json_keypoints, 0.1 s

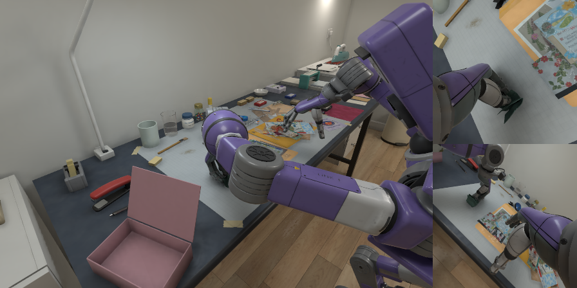R 460 -30 162, -1 0 -100, 97 26 -1, 96, tips 15 -12 123, 21 106 124, 4 106 125, -13 107 122. L 607 187 21, -57 0 -82, -82 0 57, 0, tips 16 -38 125, 21 -54 125, 4 -53 124, -13 -55 122. Camera 176 649 526, 62 -60 -51, -71 -71 -4
{"right": {"points": [460.9, -29.8, 281.8, 403.8, -45.0, 162.3, 515.9, -15.0, 161.3], "thumb": [15.0, -12.1, 123.0], "index": [21.1, 105.7, 124.2], "middle": [4.0, 106.0, 125.2], "ring": [-12.5, 106.7, 121.6]}, "left": {"points": [675.5, 186.6, 119.5, 598.2, 187.1, 27.1, 614.8, 187.1, 15.4], "thumb": [15.8, -38.3, 124.6], "index": [21.1, -54.1, 124.7], "middle": [3.9, -53.1, 124.0], "ring": [-12.8, -54.5, 121.5]}}

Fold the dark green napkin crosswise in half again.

{"right": {"points": [461.0, -29.8, 281.7, 404.0, -45.1, 162.2, 516.0, -15.0, 161.2], "thumb": [14.9, -12.0, 123.1], "index": [21.1, 105.6, 124.3], "middle": [4.0, 106.2, 125.1], "ring": [-12.6, 106.7, 121.6]}, "left": {"points": [674.5, 186.0, 121.4, 601.2, 186.3, 25.9, 618.0, 186.1, 15.1], "thumb": [16.0, -41.4, 123.8], "index": [20.9, -52.1, 124.0], "middle": [3.9, -52.3, 123.6]}}
